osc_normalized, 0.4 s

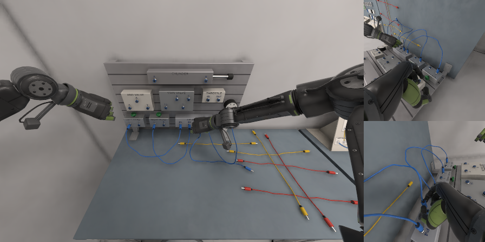R 576 -93 981, 63 -8 -77, -3 99 -12, 3, tips 18 34 106, 18 58 108, 6 45 63, -10 43 57, -22 41 51. L 518 329 1144, 73 29 -62, 7 86 50, 13, tips 18 -27 107, 17 -67 108, 6 -44 75, -10 -40 66, -21 -39 60. Base. Head 0 40. Camera 109 2 1447, 76 0 -65, 0 -100 0

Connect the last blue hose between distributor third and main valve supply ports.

[0.001, -0.001, -0.002, 0.000, 0.000, 0.000, 0.99, 0.000, 0.000, 0.000, 0.000, 0.000, 0.000, 0.000, 0.000, 0.000, 0.000, 0.000, 0.000, 0.000, 0.000, 0.000, 0.000, 0.000, 0.000, 0.000, 0.000, 0.000, 0.72, 0.000, 0.000, 0.000, 0.000, 0.000, 0.000, 0.000, 0.000, 0.000, 0.000, 0.000, 0.000, 0.000, 0.000, 0.000, 0.000, 0.000, 0.000, 0.000, 0.000]
